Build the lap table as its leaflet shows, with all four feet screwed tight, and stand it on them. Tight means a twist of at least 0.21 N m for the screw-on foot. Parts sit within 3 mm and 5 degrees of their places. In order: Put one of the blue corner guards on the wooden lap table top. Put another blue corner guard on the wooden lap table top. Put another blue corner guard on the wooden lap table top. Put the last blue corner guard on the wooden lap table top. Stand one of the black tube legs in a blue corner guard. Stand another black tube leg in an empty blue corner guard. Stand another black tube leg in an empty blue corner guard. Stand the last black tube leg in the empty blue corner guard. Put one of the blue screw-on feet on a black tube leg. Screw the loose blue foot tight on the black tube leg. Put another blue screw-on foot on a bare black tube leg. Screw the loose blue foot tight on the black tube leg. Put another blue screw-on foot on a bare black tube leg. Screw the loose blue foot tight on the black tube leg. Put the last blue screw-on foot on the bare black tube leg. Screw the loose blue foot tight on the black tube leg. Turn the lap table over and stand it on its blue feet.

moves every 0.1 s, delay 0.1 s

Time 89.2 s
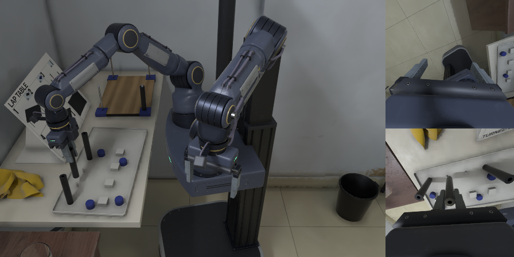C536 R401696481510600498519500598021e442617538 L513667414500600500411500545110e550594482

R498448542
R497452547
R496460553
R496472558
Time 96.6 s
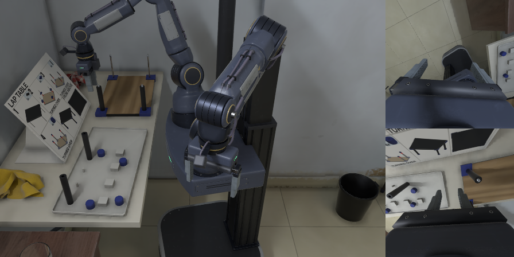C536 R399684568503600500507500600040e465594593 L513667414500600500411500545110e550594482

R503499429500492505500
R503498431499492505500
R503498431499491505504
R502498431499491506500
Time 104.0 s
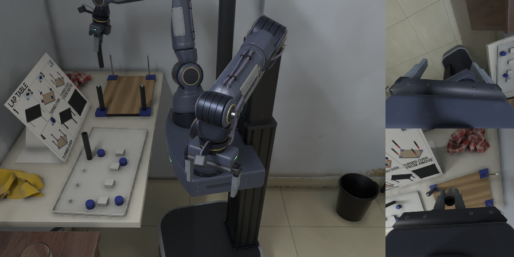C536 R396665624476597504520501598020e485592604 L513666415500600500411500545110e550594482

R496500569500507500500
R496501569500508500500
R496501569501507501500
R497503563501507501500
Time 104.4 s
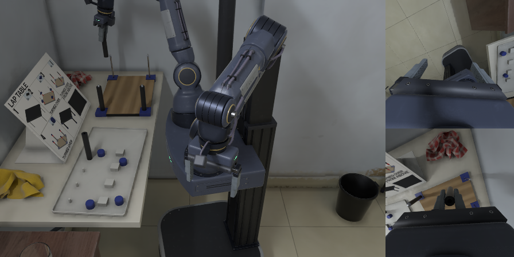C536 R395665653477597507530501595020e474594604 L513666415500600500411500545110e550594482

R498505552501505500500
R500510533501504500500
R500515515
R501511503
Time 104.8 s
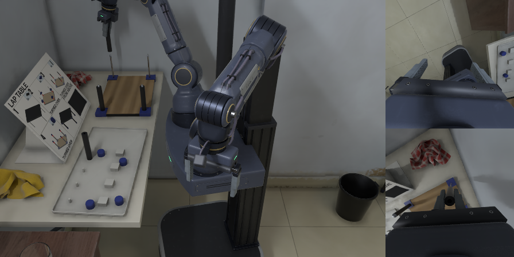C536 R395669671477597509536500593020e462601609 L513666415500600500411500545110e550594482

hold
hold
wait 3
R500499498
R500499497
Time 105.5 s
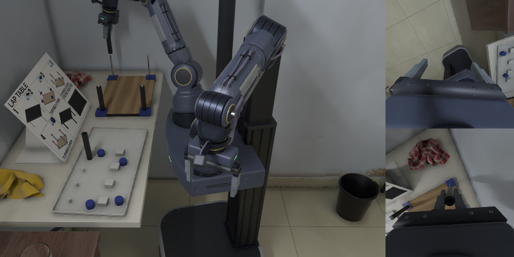C536 R395671671477597509536500593020e461601609 L513666415500600500411500545110e550594482

hold
hold
hold
R501501501
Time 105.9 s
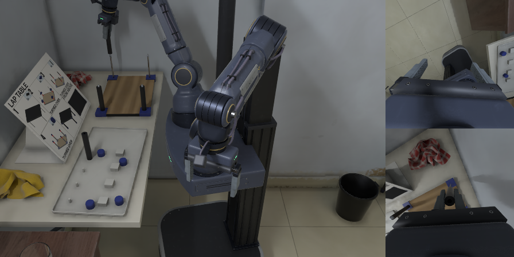C536 R395671671477597509536500593020e461601609 L513666415500600500411500545110e550594482

R500503501
hold
R500501500
hold
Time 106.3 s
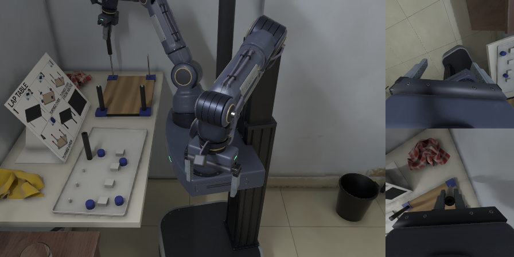C536 R395672671477597509536500593020e461601609 L513666415500600500411500545110e550594482

hold
R501499499
R501499498
hold
hold
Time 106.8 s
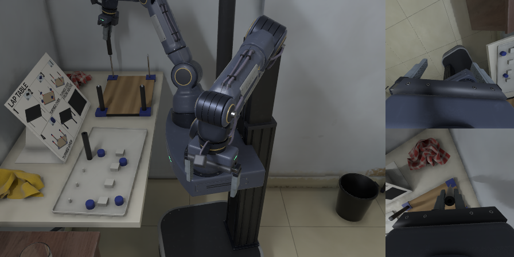C536 R395672671477597509536500593020e461601609 L513666415500600500411500545110e550594482

hold
R501501500
R500503500
R500504500
R501503500
R501502499
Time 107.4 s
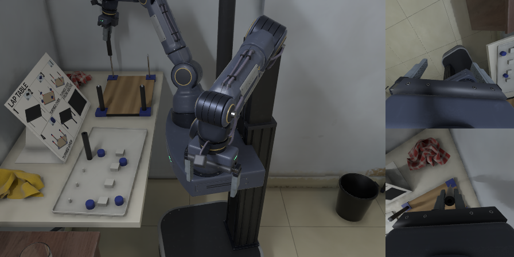C536 R395673671477597509536500593020e461601609 L513666415500600500411500545110e550594482

R501500499
hold
hold
R501512500
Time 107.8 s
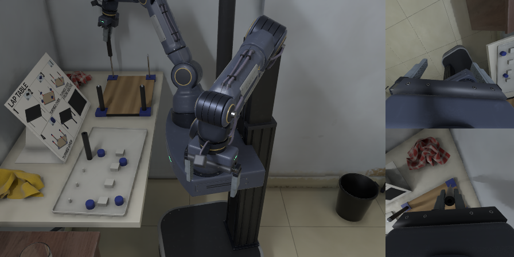C536 R395674671477597509536500593020e461601609 L513666415500600500411500545110e550594482

R502527500
R501540499
R500542499
R500544498
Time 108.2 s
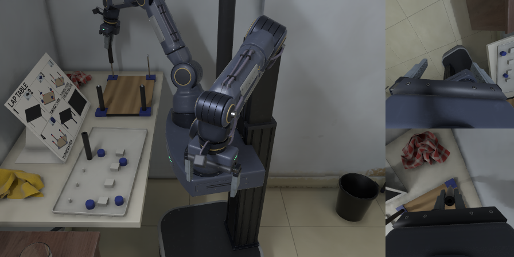C536 R395686671477597509536500593020e459603610 L513666415500600500411500545110e550594482

R500539499
R501531499
R501521499
R501514499
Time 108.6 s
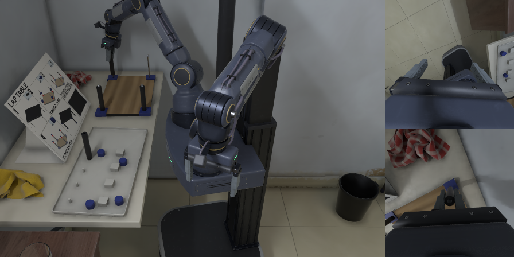C536 R395701671477597510536499593020e454607613 L513666415500600500411500545110e550594482

R501509499
R501505499
hold
hold
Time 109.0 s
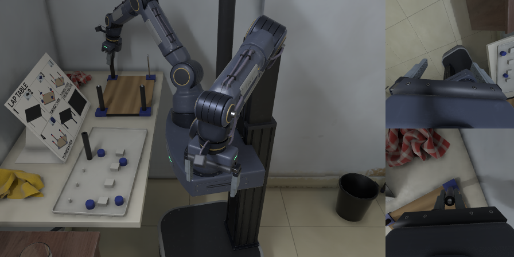C536 R395705671477597509536500593020e452609614 L513666415500600500411500545110e550594482

R501499499500500500516
hold
hold
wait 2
R501499500
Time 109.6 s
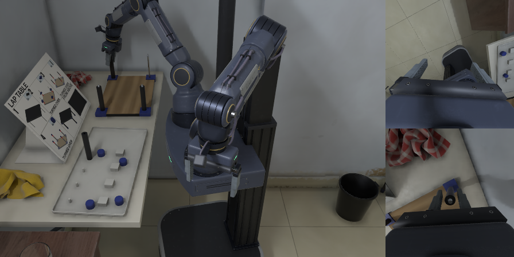C536 R395705671477597509536500593036e452609614 L513666415500600500411500545110e550594482

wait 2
R501484500
R501468499
R501452493
R501451483499500499504
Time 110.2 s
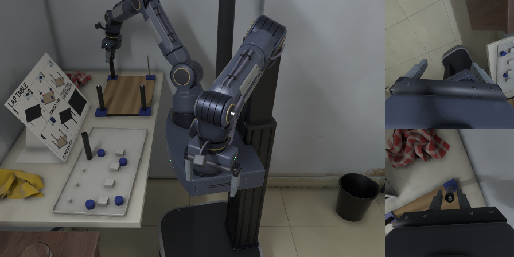C536 R395699671477597510536499593036e454607613 L513666415500600500411500545110e550594482

R503463464499500498500
R505482444499500496500
R507494432498500496500
R508499432498501496500
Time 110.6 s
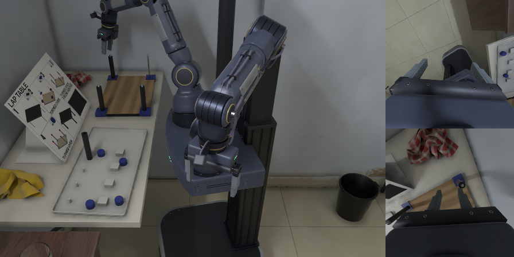C536 R395684657479597508536500593040e463599606 L513666415500600500411500545110e550594482

R510501432498501495500
R509501434498501495500
R507500433498500495500
R506499434498500496500
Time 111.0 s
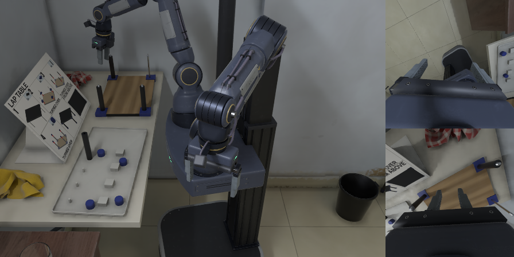C536 R397684629485599506537500593040e473594601 L513666415500600500411500545110e550594482

R506499433498500496500e503496489
R507500432498501496504
R506500434499501495500
R506500433498500495500
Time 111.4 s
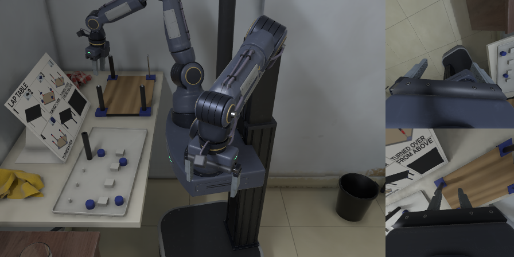C536 R398684602491599504538500593040e474592597 L513666415500600500411500545110e550594482

R506501434498500496497
R506503434498500496500
R506504432498501496500
R506505433498501496500
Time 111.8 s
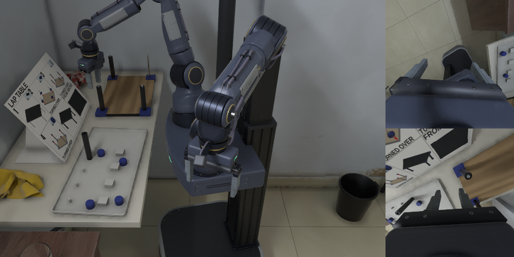C536 R399685574497600502538499592042e470592589 L513667415500600500411500545110e550594482

R507507433498500496500
R508509434498500496500
R508508433498500496500
R508507432497501496500
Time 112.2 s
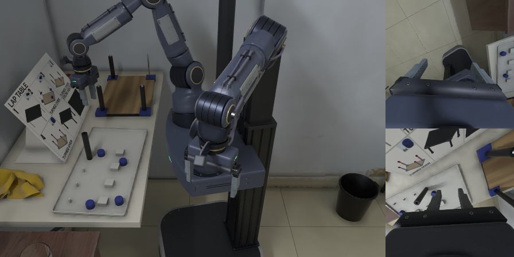C536 R401688547503600500539499592041e462593577 L513667414500600500411500545110e550594482

R507507434497501496500
R505509441498500497500
R504514459499500498500
R503519477499500499500
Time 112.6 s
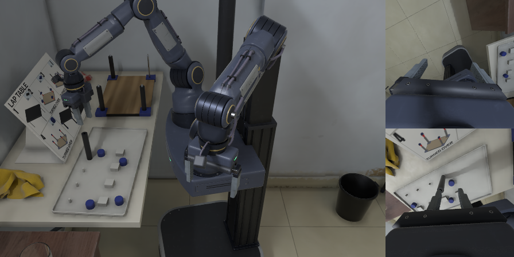C536 R402692517508600497539499592041e454600559 L513667414500600500411500545110e550594482

R502514494
R501505500499500500500
hold
hold
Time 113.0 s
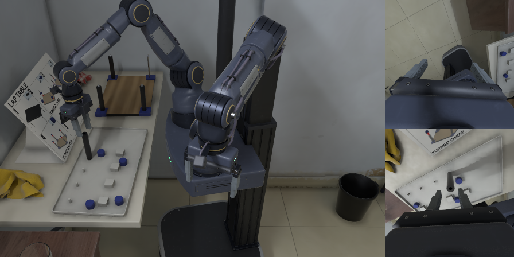C536 R402697513509600497540499592041e453601557 L513667414500600500411500545110e550594482

hold
hold
R500500503
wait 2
R501499501
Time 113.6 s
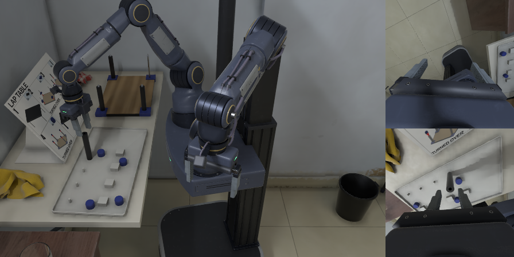C536 R402697514509600496540500592041e452601557 L513667414500600500411500545110e550594482

hold
R501501501
R500508502
R500516502
R500520501
R501520501
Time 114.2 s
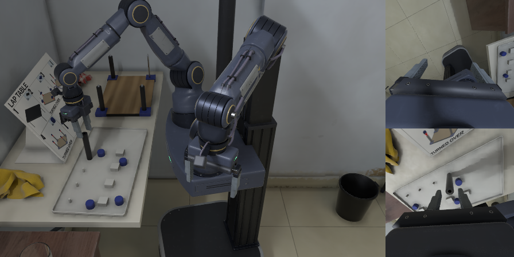C536 R402700514509600496540500592041e451602556 L513667414500600500411500545110e550594482

R502519501
R501517501
R501510501
hold
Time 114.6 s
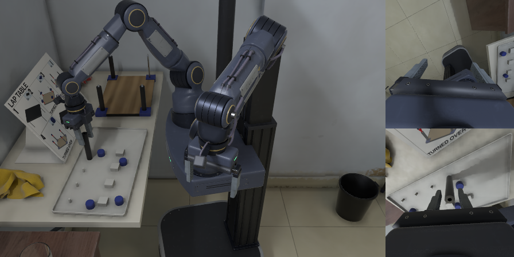C536 R402708514509600496540500592041e448604554 L513667414500600500411500545110e550594482

R501500501
hold
R501499501500500500460
hold
hold
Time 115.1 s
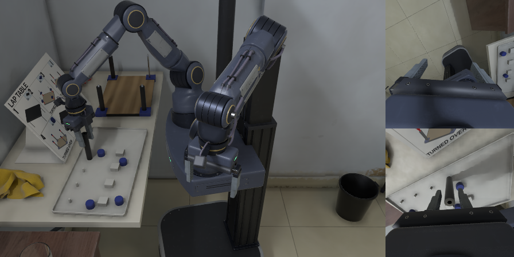C536 R402709514509600496540500592041e448605554 L513667414500600500411500545110e550594482

hold
hold
hold
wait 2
R501484503
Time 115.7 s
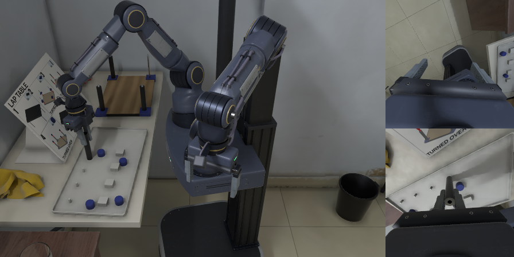C536 R402709514509600496540500592020e448605554 L513667414500600500411500545110e550594482

R502470509500501500500
R507466529500504500500
R512475550500506500500
R514481563500507500500
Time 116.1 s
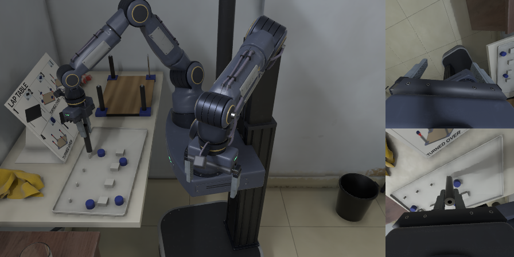C536 R404700518509600496542500591020e453600559 L513667414500600500411500545110e550594482

R515484565500508500500
R514486566500508500500
R514487566500508500500
R515487568501508499500
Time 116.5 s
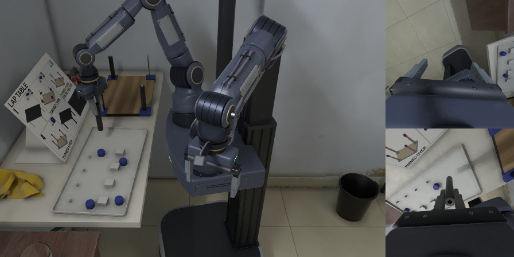C536 R410693544508600494551501586020e464593578 L513667414500600500411500545110e550594482

R516486567501508500500
R515485567501508500500
R514485565501507500500
R513484565501508499500
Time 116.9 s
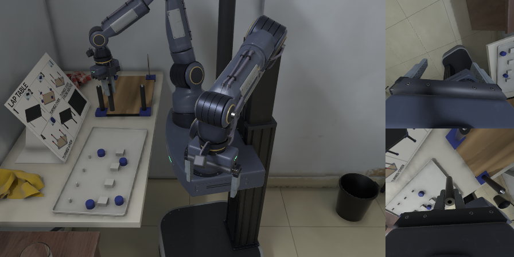C536 R418688571507600494561501579020e478591596 L513667415500600500411500545110e550594482

R512484565501508499500
R512484564501508500500
R514485564500508500500
R515484565500508500500e526507517
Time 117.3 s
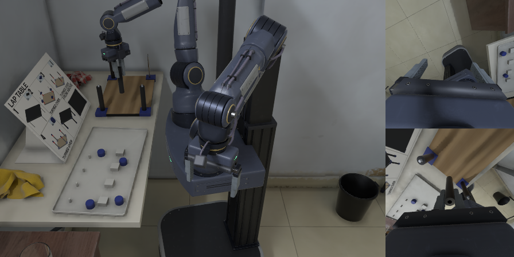C536 R424682597507600493569500572020e492592607 L513666415500600500411500545110e550594482

R515485563501507500500
R515485563501507500500
R515485566501508500500
R514485566501508499500
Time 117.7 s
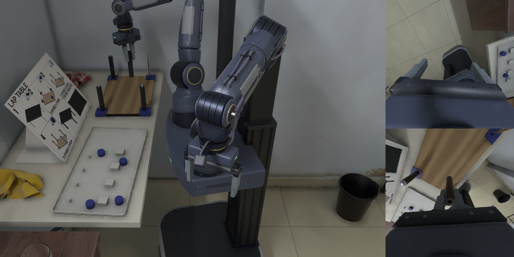C536 R432676623506600492577501564020e501595612 L513666415500600500411500545110e550594482

R513486566501508499500
R513486565501508500500
R513485562501507500500
R512487557501507500500
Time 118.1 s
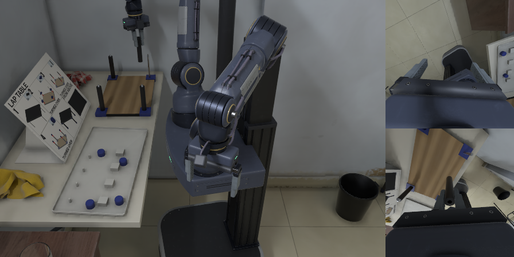C536 R439670650505599491584500555020e495593608 L513666415500600500411500545110e550594482

R509491552501506500500
R506503536501504500500
R504513518
R502513505
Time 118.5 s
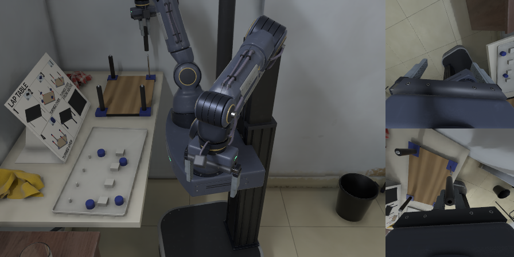C536 R443667670505599491588500548020e469595603 L513666415500600500411500545110e550594482

R501505500
hold
hold
hold
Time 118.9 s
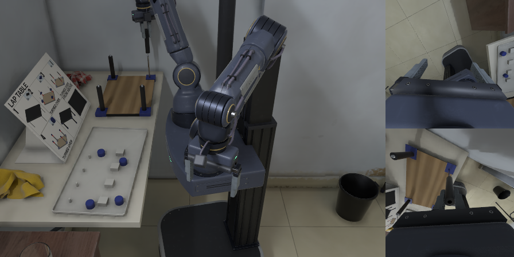C536 R444671671505600492588500548020e467596604 L513666415500600500411500545110e550594482

hold
hold
R500500498
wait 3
R501502500
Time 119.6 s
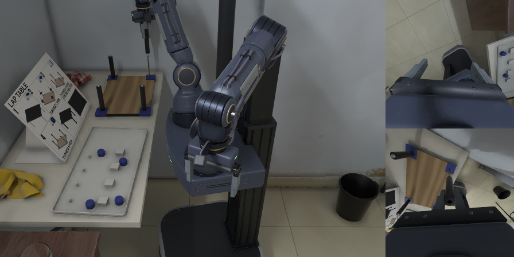C536 R444671671505600492588500548020e468596604 L513666415500600500411500545110e550594482

R500506500
R500508500
R501508499
R501505499
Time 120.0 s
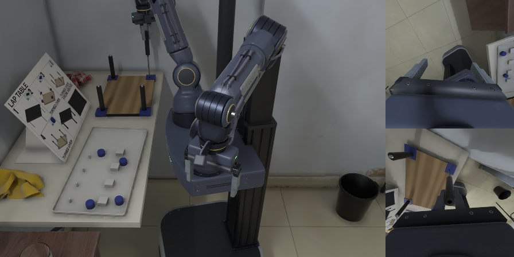C536 R444673671505600492588500547020e467597604 L513666415500600500411500545110e550594482

hold
hold
hold
R501511499
R502525500
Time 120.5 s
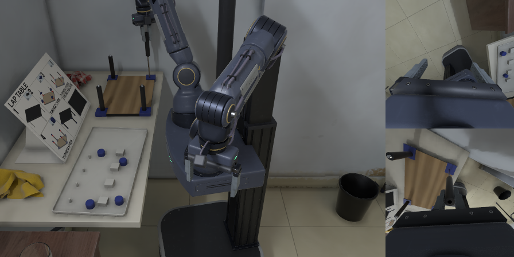C536 R444674671505600492588500548020e466597604 L513666415500600500411500545110e550594482

R501537500
R501542500e478512505
R501544501
R501540501
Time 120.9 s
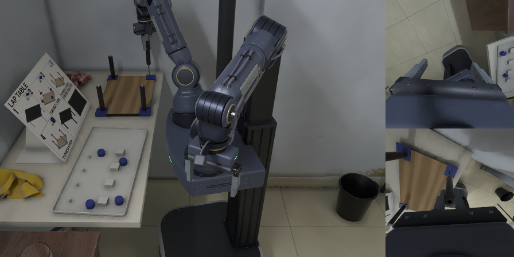C536 R444688671505600491588500548020e461600606 L513666415500600500411500545110e550594482

R501531501
R501521500
R501515500
R501511499
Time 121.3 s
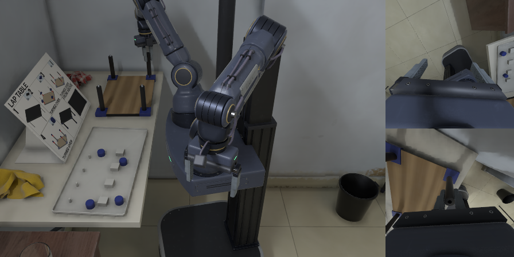C536 R444702671505600492588500548020e454605609 L513666415500600500411500545110e550594482

R501506499
hold
hold
R501500500500500500516
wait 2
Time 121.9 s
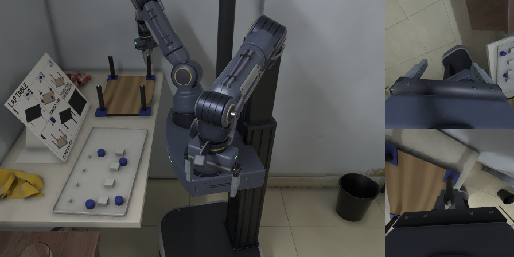C536 R444705671505600492588500547020e453606610 L513666415500600500411500545110e550594482

hold
hold
R500499499
hold
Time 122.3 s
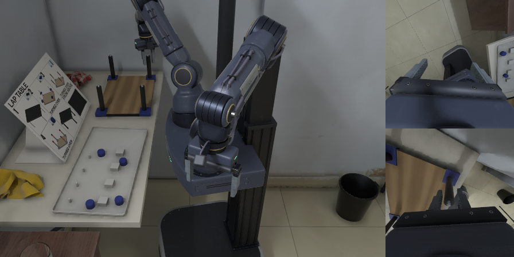C536 R444705671505600492588500547036e453606610 L513666415500600500411500545110e550594482

hold
hold
R500485498
R500470494500499500500
R500461480501493500500
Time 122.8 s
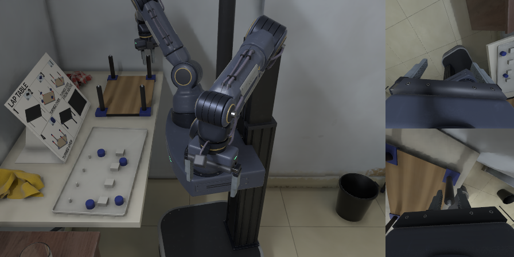C536 R444704671505600492588500547036e454605610 L513666415500600500411500545110e550594482

R500463465501487500500
R500468453500483501500e571469488
R502474450499482500500e591480510
R502478448499480500500e596496528
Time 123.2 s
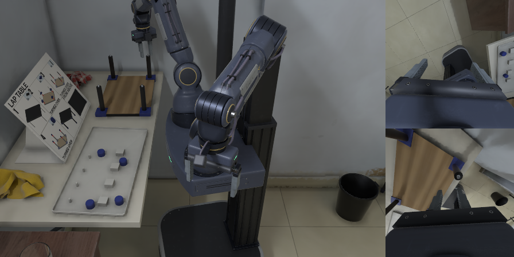C536 R443689659505600494580500560036e473594602 L513666415500600500411500545110e550594482

R501479444501478501500e583509531
R499483439501477501500e559514524
R498488436501476501500e535512516
R497492434500475500505e519510513
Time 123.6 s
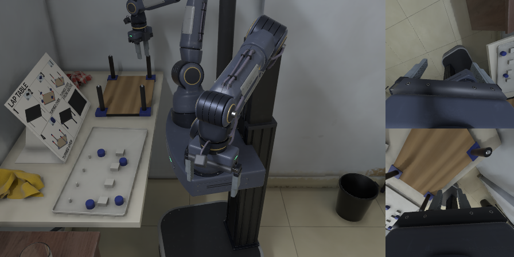C536 R442681636506600496559500581036e507595611 L513666415500600500411500545110e550594482

R498495434500475500500
R499498434500475501500
R499500433499475501500
R499501431499475501505
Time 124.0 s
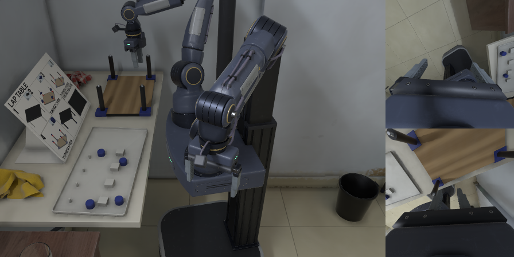C536 R440679610505600500527499596037e512598615 L513666415500600500411500545110e550594482

R499502430499475500500
R499505432499475500497
R500510433499475500500
R500516434499475501507
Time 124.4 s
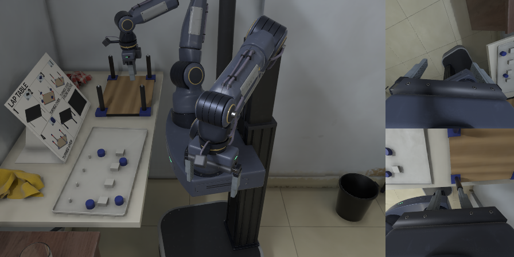C536 R439679582504600502492499600042e503596614 L513666415500600500411500545110e550594482

R500522436498476501500
R501528438498477501500
R501531438498477501500
R501532439499478501500
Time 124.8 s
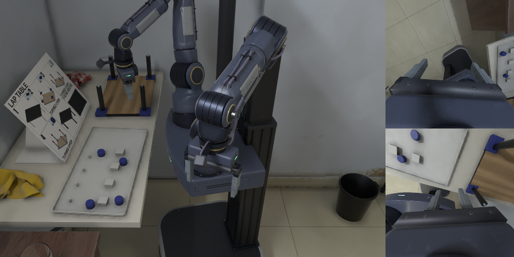C536 R438688556502600502459499591042e486591602 L513666415500600500411500545110e550594482

R501533440498478500500e462499442
R501534440498478500500
R500533440498478501500
R499531442498479501500
